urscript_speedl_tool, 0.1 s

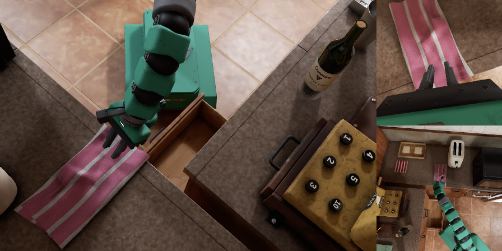R -83 945 364, -40 85 -34, -65 0 76, 26. Camera 1874, 11 90 42, 99 -12 0

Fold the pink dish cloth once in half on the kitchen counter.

speedl(in_tool([0.063, 0.064, 0.050, 0.13, 0.07, -0.11]), a=5)
rq_move(195)
